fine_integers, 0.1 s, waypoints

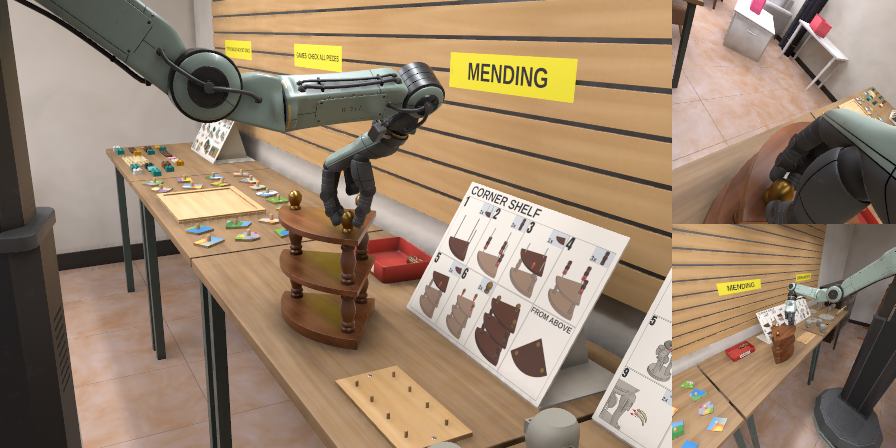R 251 -552 250, 0 0 -100, 77 64 1, 20, tips 19 37 148, 31 75 150, 8 76 150, -13 51 67. Base. Camera -855 -305 576, 94 -19 -29, -20 -98 0
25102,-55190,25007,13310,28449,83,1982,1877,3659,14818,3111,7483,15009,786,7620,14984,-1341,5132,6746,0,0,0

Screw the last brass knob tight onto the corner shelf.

25039,-55222,24954,14537,27854,70,350,2053,4501,14607,2994,6939,14863,781,7188,14846,-1337,5052,6813,-88,4,-1
